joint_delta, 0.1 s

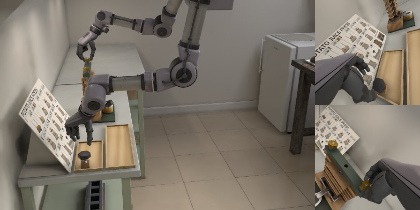R joints 16 28 88 44 -71 -27, 550 -403 285, 0 0 -100, 90 43 0, 21, tips 14 28 124, 22 65 125, 5 63 124, -12 41 57, -27 39 52. L joints 5 1 82 27 -59 -45, 481 211 126, 0 0 -100, -79 61 0, 54, tips 15 -12 124, 24 -81 125, 5 -81 125, -11 -40 66, -27 -38 59. Torso joints 710. Base. Camera 205 1438 757, -1 -93 -37, -100 2 -2

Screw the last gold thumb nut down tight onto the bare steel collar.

R476467535367526675484t505521494i499490496m500494498r500501498l500500500 L501500500500500500499t500500500i500500500m500501500r500499499l500500499 B500500500
